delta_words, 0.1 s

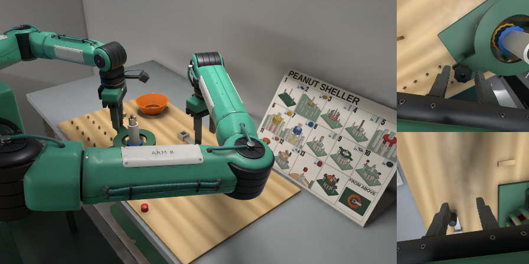R 27 592 915, 0 100 0, -76 0 -65, 45. L -244 597 987, 0 100 0, -6 0 -100, 42. Camera 723, 1 54 84, 100 -1 0

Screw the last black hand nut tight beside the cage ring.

R right 0 L right 0 tipaway 0 close 4
